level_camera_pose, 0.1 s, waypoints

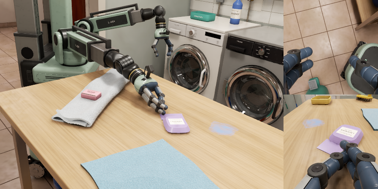R 103 428 853, 62 30 -73, -75 -4 -66, 0, tips 0 24 139, 12 24 156, -12 24 156. L 150 478 1628, 14 94 -32, -92 0 -39, 60, tips 0 39 145, 12 -38 147, -12 -37 147. Camera 452, 2 42 91, 100 -5 0
R526607463562530427425496434000t500500500i500500500m500500500 L538620657514594468408500461060t500500500i500500500m500500500

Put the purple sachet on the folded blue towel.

R526607463562531427425496434000t500509493i500495500m500489497 L538620657513594469408500461060
